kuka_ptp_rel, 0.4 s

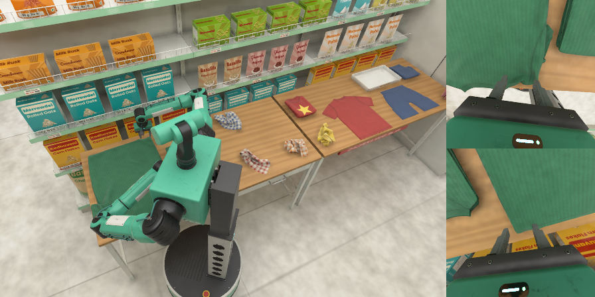R joints 46 69 -63 100 66 -77 88, 534 -471 930, 7 -8 -99, 84 54 1, 51. L joints 54 -2 -98 115 -125 99 60, 246 -120 934, 0 0 -100, -83 -55 0, 56. Torso joints 768. Base. Camera -222 634 2359, 13 -62 -77, -97 -25 4

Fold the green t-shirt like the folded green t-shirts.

R: PTP_REL {A1 -0.38, A2 -1.42, A3 0.08, A4 -10.28, A5 0.08, A6 4.30, A7 -13.52}
R: GRIP(50.7)
L: PTP_REL {A1 -4.57, A2 -6.14, A3 -3.37, A4 -5.44, A5 -4.17, A6 -0.16, A7 7.06}
L: GRIP(55.5)
